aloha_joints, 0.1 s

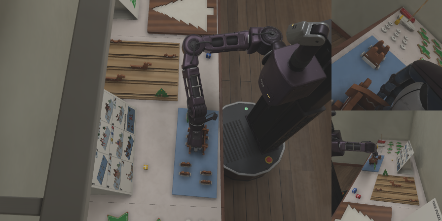R joints 90 19 -113 102 69 -31 28, 445 100 77, -2 4 -100, 37 93 3, 4, tips 13 31 104, 20 47 105, 5 47 105, -9 36 47, -18 35 43. Torso joints 654. Base. Camera 705 425 1485, -12 -35 -93, -95 30 0
[1.569, 0.329, -1.969, 1.778, 1.197, -0.540, 0.480, 0.05, 0.013, 0.031, 0.104, 0.020, 0.047, 0.105, 0.005, 0.047, 0.105, -0.009, 0.036, 0.047, -0.018, 0.035, 0.043, 0.654, 0.000, 0.000, 0.000]

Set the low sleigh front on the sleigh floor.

[1.568, 0.328, -1.970, 1.776, 1.198, -0.539, 0.479, 0.07, 0.013, 0.029, 0.104, 0.020, 0.049, 0.105, 0.005, 0.050, 0.105, -0.009, 0.036, 0.047, -0.018, 0.035, 0.043, 0.654, 0.000, 0.000, 0.000]
